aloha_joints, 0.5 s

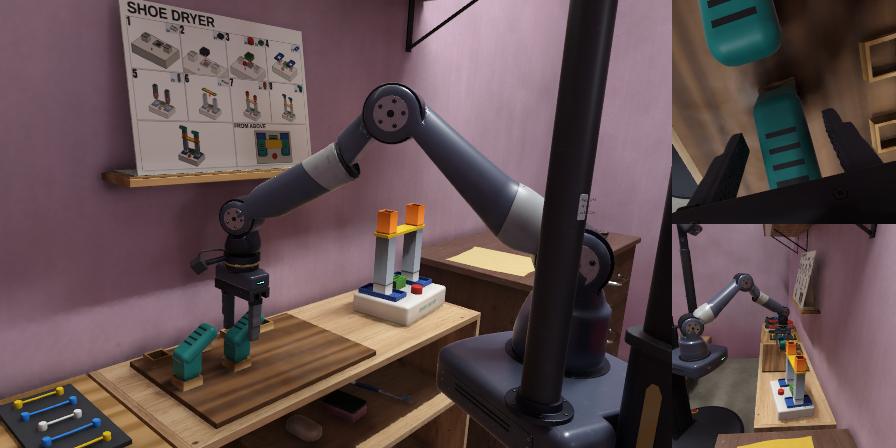R joints -52 59 62 0 59 -62, 415 449 808, 0 0 -100, 91 40 0, 67. Torso joints 465. Base. Camera -557 690 1227, 89 -40 -20, -40 -92 5
[-0.900, 1.038, 1.074, 0.002, 1.029, -1.088, 0.61, 0.465, 0.000, 0.000, 0.000]

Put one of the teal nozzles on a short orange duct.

[-0.900, 1.067, 1.076, 0.002, 0.996, -1.089, 0.61, 0.465, 0.000, 0.000, 0.000]
